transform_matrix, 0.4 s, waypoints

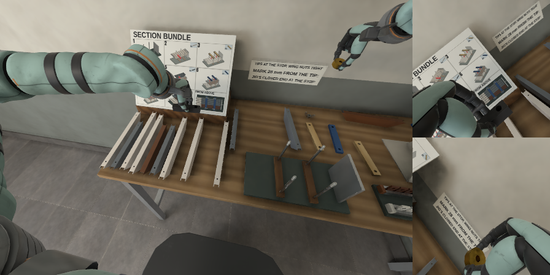R 617 -243 329, 17 2 -98, 98 14 17, 15, tips 13 20 105, 13 58 105, 5 38 53. L 481 154 228, 7 -18 -98, -100 -2 -7, 12, tips 13 -27 104, 17 -51 105, 4 -52 105. Base. Head 12 46. Camera 123 18 551, 61 14 -78, 20 -98 -2
right matrix: -0.139 0.975 0.172 0.617 0.990 0.137 0.020 -0.243 -0.004 0.173 -0.985 0.329; gripper: 0.015; thumb: 0.013 0.020 0.105; index: 0.013 0.058 0.105; middle: 0.005 0.038 0.053
left matrix: 0.006 -0.998 0.068 0.481 -0.984 -0.018 -0.177 0.154 0.178 -0.066 -0.982 0.228; gripper: 0.012; thumb: 0.013 -0.027 0.104; index: 0.017 -0.051 0.105; middle: 0.004 -0.052 0.105
base: 0.000 0.000 0.000
head: 0.201 0.800

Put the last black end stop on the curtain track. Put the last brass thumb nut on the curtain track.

right matrix: -0.139 0.975 0.172 0.617 0.990 0.137 0.019 -0.244 -0.005 0.173 -0.985 0.329; gripper: 0.000; thumb: 0.014 0.034 0.102; index: 0.015 0.045 0.101
left matrix: 0.006 -0.998 0.068 0.481 -0.984 -0.018 -0.176 0.152 0.177 -0.066 -0.982 0.228; gripper: 0.000; thumb: 0.014 -0.037 0.101; index: 0.018 -0.045 0.103; middle: 0.003 -0.049 0.104
base: -0.004 -0.039 0.000
head: 0.204 0.799
